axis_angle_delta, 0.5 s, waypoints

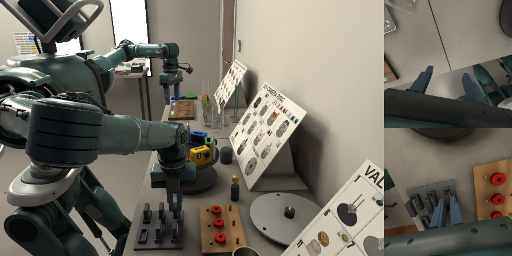R 378 -204 51, 0 0 -100, 100 0 0, 10. L 349 330 197, 0 0 -100, -51 -86 0, 62. Base. Camera 424 -774 505, 1 93 -37, 100 -2 -2

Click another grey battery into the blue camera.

right position: 0.1 0.3 4.2; rotation: 0.02 -0.01 1.00 2.0; gripper: 0.0
left position: 0.0 0.0 0.0
base: 0.0 0.0 0.0
